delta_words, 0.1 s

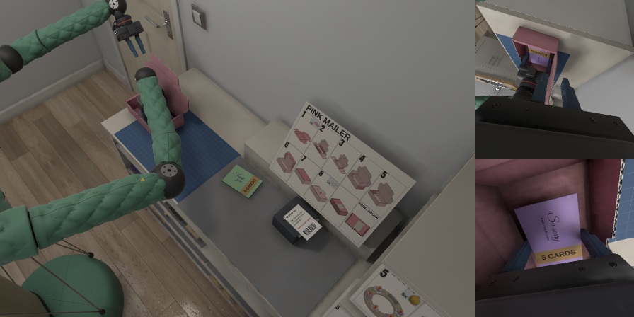R -361 1224 1066, 0 100 0, -75 0 -66, 94. L -426 1057 1267, 39 75 -53, 75 8 65, 26. Base. Camera 1253, 0 83 56, 100 0 0

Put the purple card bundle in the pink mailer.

R right 0 open 15 L right 0 tipaway 0 B500500500
